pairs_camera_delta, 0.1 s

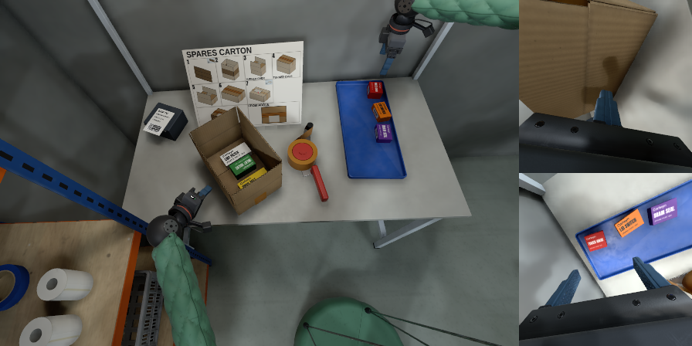R 444 -401 900, 6 44 90, -20 88 -42, 95. L -172 56 830, 38 -48 79, -43 66 61, 0. Base. Camera 845, -6 -44 -90

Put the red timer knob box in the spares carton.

R: position x=+25 y=+7 z=+45 rotation rx=-0.1 ry=-1.8 rz=-3.6 | L: position x=+0 y=+0 z=+0 | base forward=+0 left=+0 turn_left=+0.0
